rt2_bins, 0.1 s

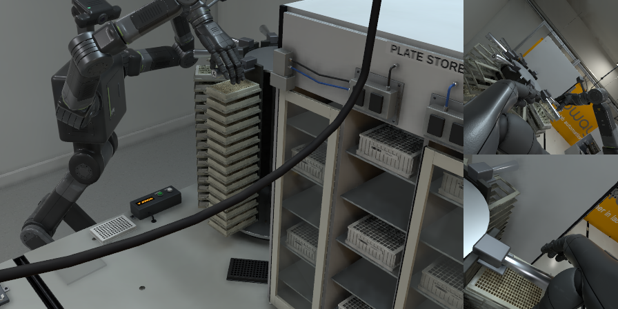R 514 -358 558, 9 10 -99, 72 -69 0, 96, tips 15 -12 123, 21 106 124, 4 106 125, -13 107 122, -28 104 102. L 317 80 612, -15 -99 2, -98 14 -10, 96, tips 15 12 123, 21 -106 124, 4 -106 125, -13 -107 122, -28 -104 102. Camera 672 -1754 1069, -9 87 -48, 99 10 0

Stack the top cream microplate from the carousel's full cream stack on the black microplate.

0 128 128 126 128 128 128 0 128 128 128 128 128 128 128 128 128 128 128 128 128 128 128 128 128 128 128 128 128 0 128 128 128 128 128 128 128 128 128 128 128 128 128 128 128
